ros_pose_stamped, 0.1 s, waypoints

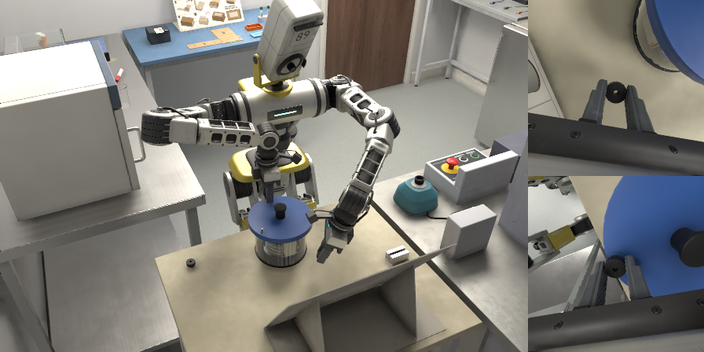R 297 -130 147, -1 0 -100, 99 -10 -1, 25. L 517 -54 79, -15 -30 -94, -89 46 0, 25. Base. Camera 1375 -503 1061, -76 26 -59, 34 94 -3
right_pose: {position: {x: 0.2971, y: -0.1297, z: 0.1466}, orientation: {x: -0.742, y: -0.671, z: 0.004, w: 0.001}}
right_gripper: {position: 0.0249}
left_pose: {position: {x: 0.5169, y: -0.0543, z: 0.0786}, orientation: {x: 0.512, y: -0.842, z: 0.091, w: 0.146}}
left_gripper: {position: 0.0248}
base: {forward: 0.0000, left: 0.0000, turn_left: 0.000}

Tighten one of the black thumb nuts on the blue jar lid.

right_pose: {position: {x: 0.2999, y: -0.1285, z: 0.1457}, orientation: {x: -0.884, y: -0.468, z: 0.000, w: -0.001}}
right_gripper: {position: 0.0200}
left_pose: {position: {x: 0.5173, y: -0.0543, z: 0.0780}, orientation: {x: 0.512, y: -0.843, z: 0.088, w: 0.142}}
left_gripper: {position: 0.0199}
base: {forward: 0.0001, left: 0.0000, turn_left: 0.000}
